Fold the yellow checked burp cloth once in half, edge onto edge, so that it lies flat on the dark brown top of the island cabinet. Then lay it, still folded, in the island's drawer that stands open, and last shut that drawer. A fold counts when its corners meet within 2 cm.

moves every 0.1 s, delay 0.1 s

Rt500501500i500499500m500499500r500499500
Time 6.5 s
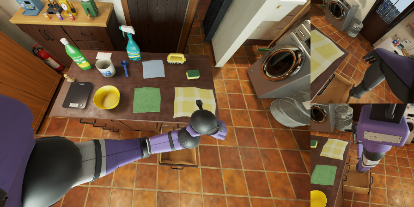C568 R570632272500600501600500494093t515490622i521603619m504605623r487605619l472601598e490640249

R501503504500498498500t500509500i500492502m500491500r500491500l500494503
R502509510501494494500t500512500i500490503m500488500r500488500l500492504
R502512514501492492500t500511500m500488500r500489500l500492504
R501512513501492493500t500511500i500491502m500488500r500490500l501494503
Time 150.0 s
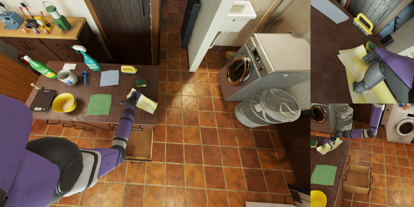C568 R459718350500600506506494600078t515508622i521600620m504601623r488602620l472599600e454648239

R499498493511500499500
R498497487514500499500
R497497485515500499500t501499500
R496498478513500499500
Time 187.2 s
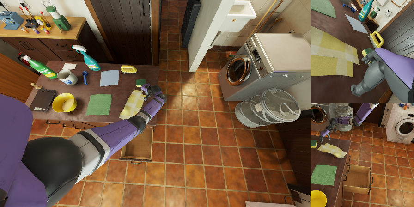C568 R481712362497600505435495576080t515500622i521595622m504595623r487595620l472595602e479638276

Rt503522501r500505500
Rt502519500
Rt501513499
Rt501507499
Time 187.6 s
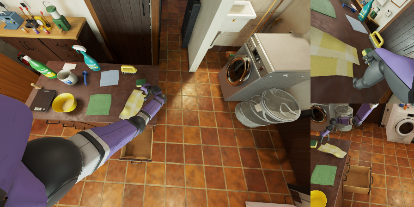C568 R481712362497600505435495576065t518520623i521603619m504596623r487601620l472595602e479638276

Rt501505499
Rt501504499
hold
Rt500503499
Rt500502499
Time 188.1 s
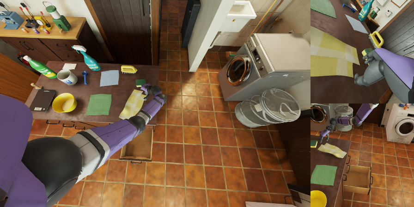C568 R481712362497600505435494576054t519531621i521604619m504596623r487602620l472595602e479638276

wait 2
R497503499499504499500
R493505497498507499500
R488508494497511498500
R488508495497513498500
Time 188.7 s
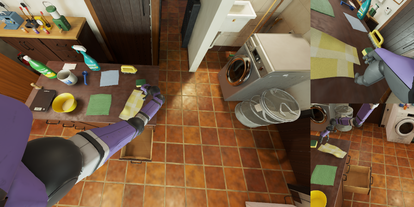C568 R479714361498600503440497580054t519531620i521604619m504596623r487602620l472595602e474641272

R488508495497512498500
R493505497498509498500
R496504498
R498504499
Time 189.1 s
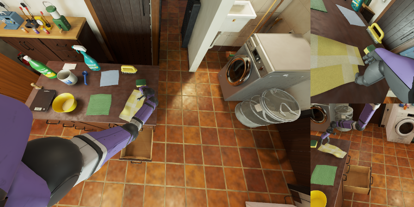C568 R476716360501600499453501588054t519531620i521604619m504596623r487602620l472595602e469643267

R500505501
R500506500
hold
R500502500
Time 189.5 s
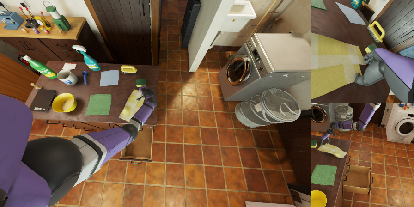C568 R475719359501600499453501588054t519531620i521604619m504596623r487602620l472595602e468644266

hold
hold
R500501499500501500500
hold
R500502500500500501500
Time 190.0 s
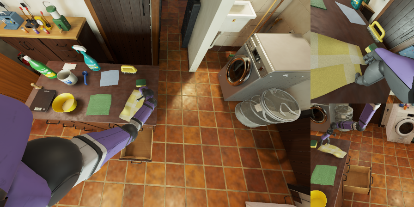C568 R475719359501600500454501589054t519531620i521604619m504596623r487602620l472595602e468644266

hold
R500501500500500500500
R500501499
hold
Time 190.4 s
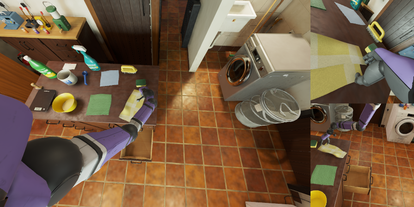C568 R476719359500600500454500589054t519531620i521604619m504596623r487602620l472595602e468644266

Rm500493500
Rm500486501
Rm498492503
Rm498493503
Rm499493502
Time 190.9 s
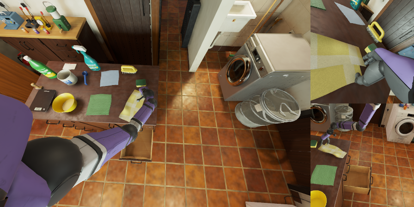C568 R476719360500600501454499589050t519531620i521604619m504588624r487602620l472595602e468644266

Rm500490501
Rm500489500
Rm500488500
Rm500489500
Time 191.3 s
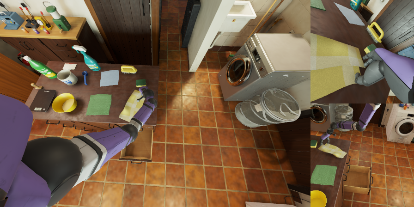C568 R476718360500600502454499589047t519531620i521604619m503582626r487602620l472595602e468644266

Rm500489500
Rm500489499
Rm501488498
Rm501488498
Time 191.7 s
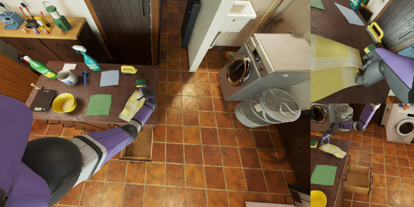C568 R476718360500600502454499589042t519531620i521604619m503573626r487602620l472595602e468644266

Rm501489498
Rt500499501
hold
Rt500499501
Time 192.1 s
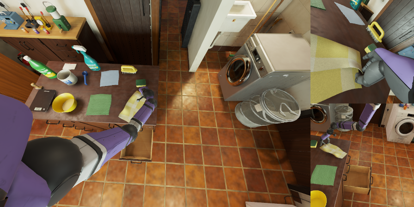C568 R476719360500600501454499589036t519531621i521604619m504559623r487602620l472595602e468644266

Rt498490502i500499501m500505501l500499501
R499496499500501500500t496485501i500491503m500522500r500491500l500492503
R499487499501503501500i500489503r500489500l501490504
R496481494502506501500i500489503r500490499l501491503
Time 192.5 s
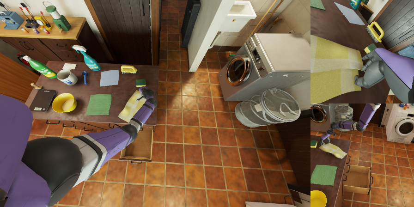C568 R475717359500600501455499589049t516521622i521599621m504571623r487597620l472591604e468644265

R494479486503510501500i500489502r500491499l500498501
R489484474502514501500i500490501r500490500l500496501
R487490465501518500500t500495500r500495500
R484494459500519500500t500495500i500496500r500495500
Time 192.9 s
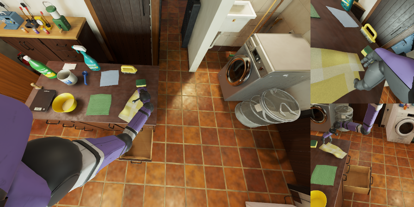C568 R472709350500600504473496596052t515515622i521584623m504580623r487583620l472583606e457648248

R484495457500519500500i500496500
R486495459501519500500t501508499i500496500m500497500
R485496458501519500500t500501500i501500500m500500501l500502500
R486496460501518500500t500505499i500498500m500499500l500501500
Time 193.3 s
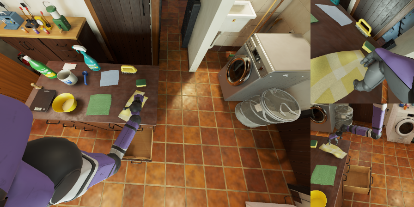C568 R466707335500600505498495600049t515515622i521580623m504579623r487581619l472582606e449647230

R487495463500517500500t499499500i500499500m500502500
R489496466500516499500i500499500m500501500l500499500
R490499471500513499500m500501500
R492501474500511499500
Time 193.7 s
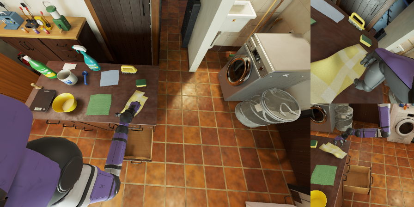C568 R460705318501600505523495597049t515515622i521580623m504580623r487581619l472582606e456641206

R493501478500510500500
R494503479500509500500l500499500
R495503485500507499500
R497502492l501498501
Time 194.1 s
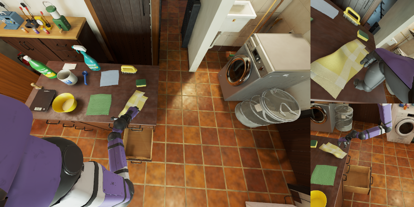C568 R458706310502600506535494594050t515515622i521580623m504580623r487581619l472582606e469639204

R499501498
hold
Rl499502500
R499502501500501500500
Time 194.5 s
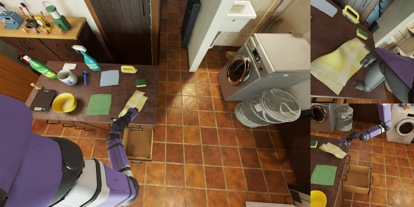C568 R458706309502600505536494593050t515515622i521580623m504580623r487581619l473580607e474639206

R498507503499504501500
R497512505498507502500
R495518507496511502500
R494521507496512502500
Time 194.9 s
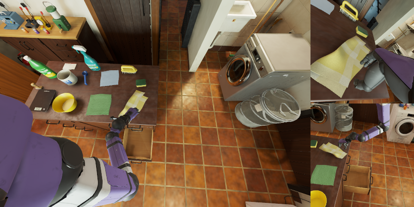C568 R457710310501600503543497590050t515515622i521580623m504580623r487581619l472582606e473640210

R494517508497510501500
R497513504497507501500
R498507503
R500505500499502500500
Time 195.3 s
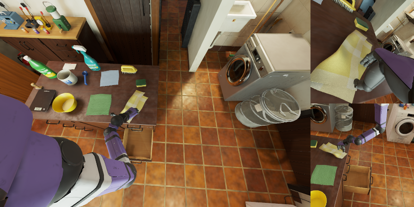C568 R455717312499600499554502584050t515515622i521580623m504580623r487581619l472582606e469644219

R500505499
R500506500
hold
hold
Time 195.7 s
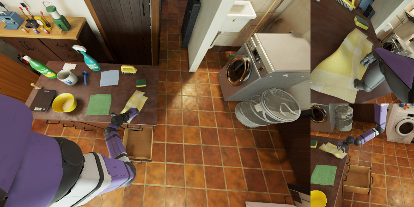C568 R455718312499600499555502583050t515515622i521580623m504580623r487581619l472582606e469644220

R500503498t500498500i500502500m500503500r500502500l500502500
R499503497t500489500i500511499m500512500r500510500l500508497
R498503496t501484500i500513499m500517500r500512500l500511496
R498503496t501482499m500518500r500510500l500508497
R499503496t501485499m500517500l500504498
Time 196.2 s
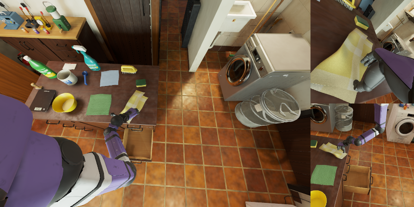C568 R454718312499600499555502583062t515509622i521589623m504585622r487589620l472589604e469644220

R499503496t500490499m500515500
R499502496t500496500m500504500r500498500
R499502497t500511502i500496501m500493501r500494500l500495502
R499502497t500525501i499490501m500487500
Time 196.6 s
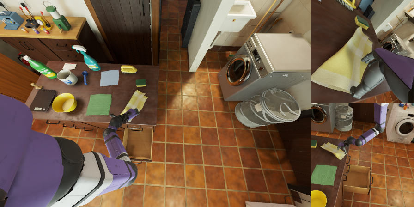C568 R453719311499600499555501583086t515495621i521593622m504598622r487593620l472593602e471644221

R499502497t501537498i499483502m500483500
R499503497t502535496i499485501m500485500r500497500l501498501
Rt502520497i500491500r500495500l501496502
Rt501500500i500497500r500493500l500494502
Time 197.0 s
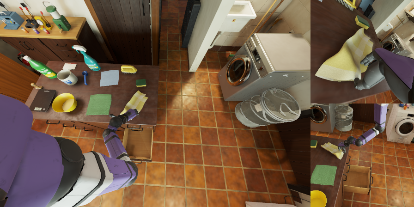C568 R453718310499600499555502583043t515524621i520580624m504584623r487587620l472588605e471644221

R500503498t499489502i500501500r500493500l500494502
Ri500497499m500492499r500493500l500493502
Ri500498499m500493500r500491500l500492501
Ri501496499m500492500l500493501
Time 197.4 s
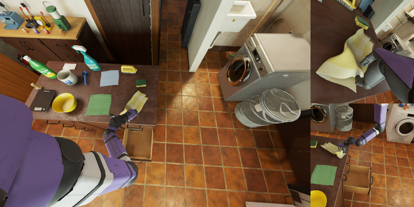C568 R453718310499600499555501583038t516524621i520576623m504578622r487578620l472579607e471644221

Rt499498501m500494501r500491500l500492501
Rm500495500
Rt500498500
Rm500497500r500498500l500498500
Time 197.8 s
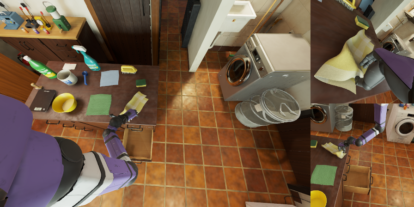C568 R453718310499600499555501583035t516523621i521573623m504574623r487569620l472571608e471644221

Rm500497500l500501500
R499497497500499500500t499495502i500503501m500501501r500504501l500504500
R498491496501499499500t499487502i500513500m500512501r500515501l500511499
R498484496503499498500t500481501i500519499m500519501r500520501l499522495
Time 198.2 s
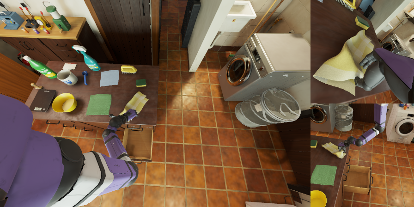C568 R453717309500600500555500584044t515517623i521577623m504575624r487572621l472574608e473644221

R497481496505498497500t500483499i500517498m500519499r500522499l500519495
R498482495506496496500m500512499r500515499
R498485497507493496500l501505498
R498489498506494497500l500503499
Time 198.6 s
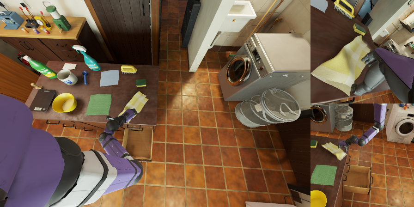C568 R452710308504600507551492586078t515501622i521594622m504594623r487594620l472593603e477643222

R499493498504496497500
R498496500503497499500
hold
R501501499500500500500
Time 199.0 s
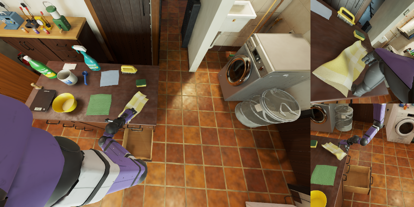C568 R452707308506599513545485588079t515500622i521594621m504595623r487595620l472595602e483641223

hold
R500500500
hold
R499499503502499499500
R497499505504497498500
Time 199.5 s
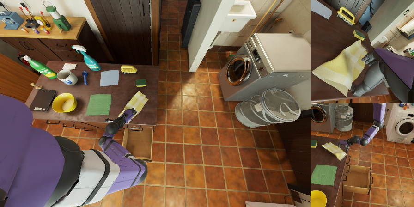C568 R451707308507599514545484588079t515500622i521594621m504595623r487595620l472595602e483641224

R495498510506494498500
R495497513508491497500
R494496516510490496500
R492495517512489496500
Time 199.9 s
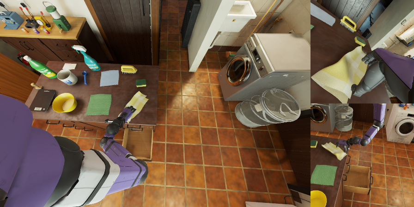C568 R450706313509597523536475590079t515500622i521594621m504595623r487595620l472595602e483641223

R492496518512489497500
R494499517511490497500
R495506514510491497500
R497514510508493498500
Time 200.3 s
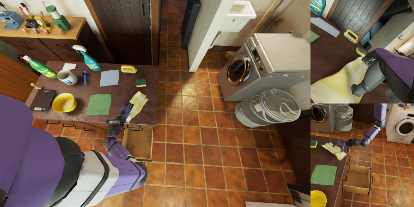C568 R446705321509591540521459589079t515500622i521594621m504595623r487595620l472595602e483641220

R499518506505496499500
R499517504503497500500
R500513502
R502509500
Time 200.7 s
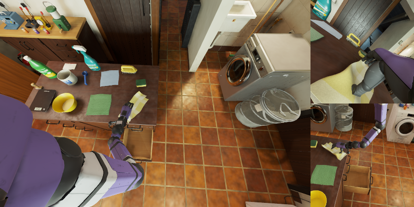C568 R446712323508588546514453587079t515500622i521594621m504595623r487595620l472595602e479642219

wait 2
R500502500
Rt500499501
Rt501499501
R501501498500499499500t501498501
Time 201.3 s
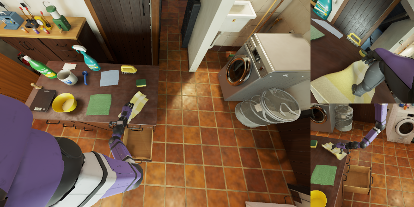C568 R446713324508588546514453587078t514501622i521594621m504595623r487595620l472595602e478642219

R501502496500497498500
R503502494500495498500t501497500
R505502491500494500500
R507502487501494501500t500495499
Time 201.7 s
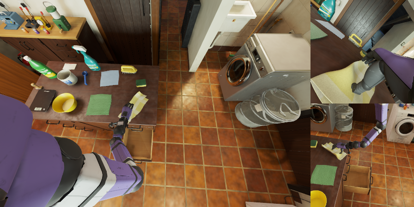C568 R446713322506588547508453588076t516504623i521594621m504595623r487595620l472595602e478640214

R508502485501495501500t499494499
R508502484500496501500t499493499
R508501484500497501500t498492499
R508501484t498491499
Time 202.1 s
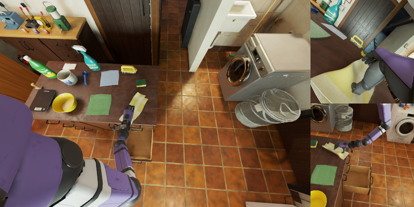C568 R449713316502588547504453588077t517503622i521594621m504595623r487595620l472595602e475637203

R508502485e487493480
R508502486t498492499e499494488
R507503487t497492499e516495499
R507505490499500499500e505497496
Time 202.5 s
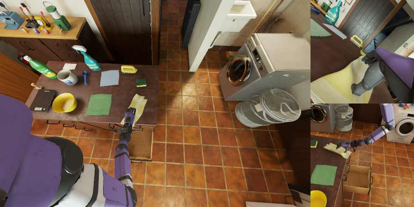C568 R452713311501588548504452588079t516501622i521594621m504595623r487595620l472595602e475634199

R505506492498500499500e472498486
R503505494t496491499e450499482
R503502496500501500500t496489499e442499487
R502501498501500500500e455500494
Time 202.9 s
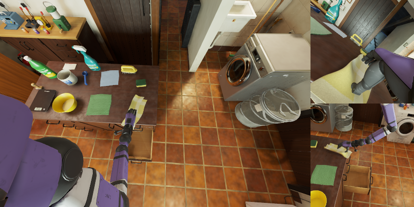C568 R453713309502589546504454589076t517503622i521594621m504595623r487595620l472595602e465634194

R501501498501500500500t496488498e478500499
Rt496490498
hold
hold
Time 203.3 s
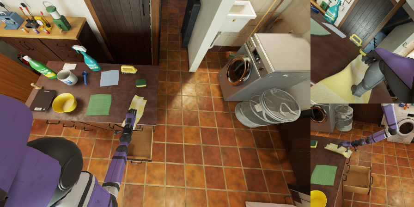C568 R453712309502588547505453588080t514499622i521594621m504595623r487595620l472595602e453634192

R501501497501500499500t498493498e485499499
R500497495502500499500t498494498e462497499
R499493494503501499500t499494498e468496497
R500490493504501500500t500496499e494494492
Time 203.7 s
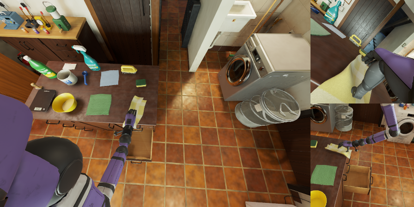C568 R453712308503588548505452587085t512494620i521594621m504595623r487595620l472595602e446633192

R500490483507500499500t502504501
R499492469511500499500t502507502
R499497460515500499500
R498503458516500499500
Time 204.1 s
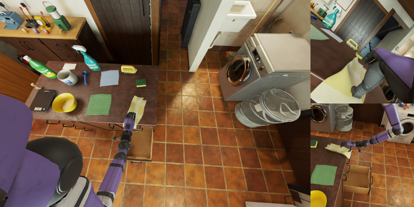C568 R453707297504579561504439579081t514499622i521594621m504595623r487595620l472595602e450628184

R498513461516500499500
R498522467516501499500
R499529478514501499500
R499532486512500500500
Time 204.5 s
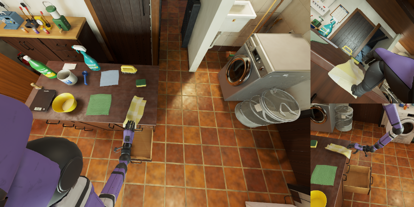C568 R452713284505565576504424565080t514500622i521594621m504595623r487595620l472595602e450629185

R500528492509500500500
R500521495506500500500
R500512497
hold
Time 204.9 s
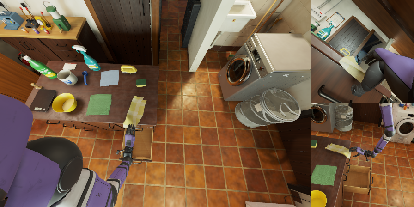C568 R452723281505556583503417556080t514500622i521594621m504595623r487595620l472595602e451638200

R500501500500500500500
hold
hold
R502502506
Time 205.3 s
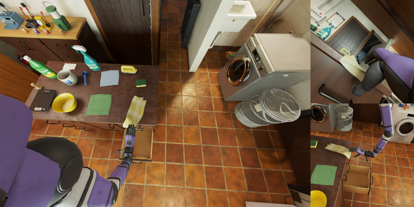C568 R452723281505555583503417555080t514500622i521594621m504595623r487595620l472595602e451639202

R505503514
R506502519
R506502519
R505501518
